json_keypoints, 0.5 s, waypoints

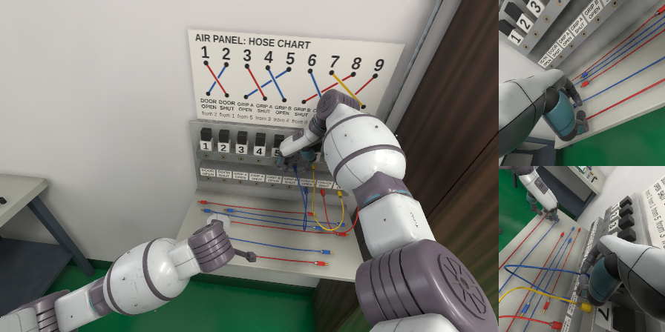R 880 25 215, 17 -16 -97, -26 95 -20, 0, tips 23 45 133, 27 72 137, 8 55 79. L 607 168 42, 1 19 -98, -87 -48 -10, 3, tips 24 -41 133, 27 -75 135, 9 -54 93. Base. Camera 276 -102 708, 70 35 -63, 48 -88 4
{"right": {"points": [859.3, 44.1, 331.8, 882.8, 15.9, 217.1, 877.7, 34.8, 213.1], "thumb": [23.2, 45.1, 132.5], "index": [27.1, 71.7, 136.5], "middle": [8.5, 55.5, 78.9]}, "left": {"points": [605.5, 144.9, 159.4, 596.6, 162.6, 40.5, 617.1, 173.7, 42.9], "thumb": [24.1, -41.1, 133.4], "index": [26.5, -75.3, 135.4], "middle": [8.5, -54.4, 92.8]}, "base": [0.0, 0.0, 0.000]}

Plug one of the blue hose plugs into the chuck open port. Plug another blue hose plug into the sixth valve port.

{"right": {"points": [860.0, 45.6, 323.7, 883.6, 17.4, 209.0, 878.4, 36.3, 205.0], "thumb": [24.4, 53.9, 128.6], "index": [28.8, 61.8, 131.3], "middle": [8.5, 55.5, 79.0]}, "left": {"points": [605.5, 144.9, 159.5, 596.6, 162.5, 40.6, 617.1, 173.7, 43.0], "index": [26.6, -75.7, 135.1], "middle": [8.5, -54.5, 93.0]}, "base": [0.0, -0.1, 0.000]}
